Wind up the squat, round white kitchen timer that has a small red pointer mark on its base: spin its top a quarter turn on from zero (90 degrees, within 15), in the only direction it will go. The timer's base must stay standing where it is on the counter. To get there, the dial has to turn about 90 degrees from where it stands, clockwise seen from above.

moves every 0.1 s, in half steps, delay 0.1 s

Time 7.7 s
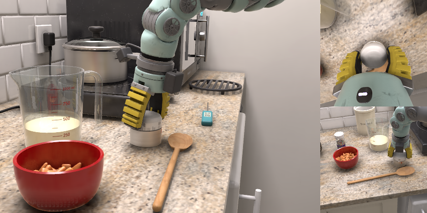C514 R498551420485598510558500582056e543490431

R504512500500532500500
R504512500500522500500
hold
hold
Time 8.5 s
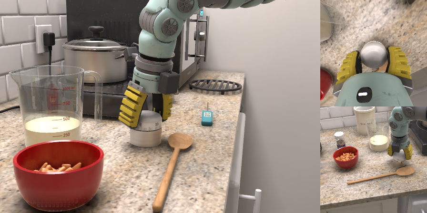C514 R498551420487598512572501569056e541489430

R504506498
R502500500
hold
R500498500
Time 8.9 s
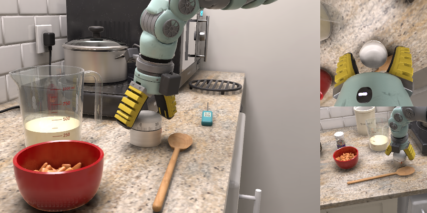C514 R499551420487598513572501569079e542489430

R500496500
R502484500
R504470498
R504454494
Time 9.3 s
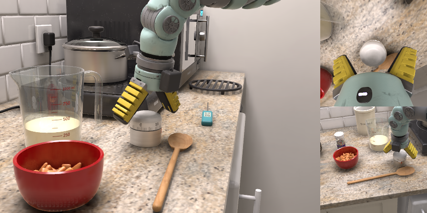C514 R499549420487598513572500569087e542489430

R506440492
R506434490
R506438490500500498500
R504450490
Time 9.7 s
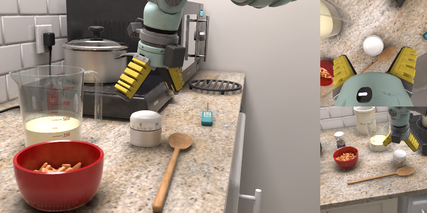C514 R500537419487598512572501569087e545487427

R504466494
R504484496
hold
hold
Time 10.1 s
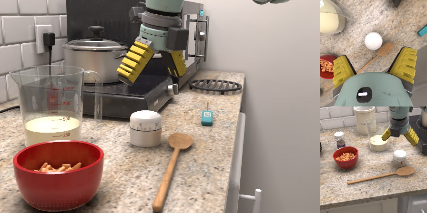C514 R501531417488599512572501569087e546484425

hold
hold
hold
hold
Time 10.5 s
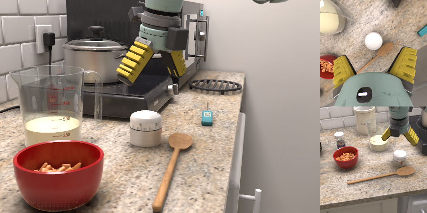C514 R501531417488598512572500569087e546483425

hold
hold
hold
hold
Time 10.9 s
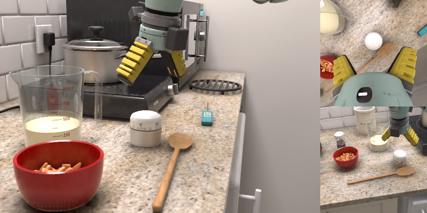C514 R501531417488598512572500569087e546483425

done
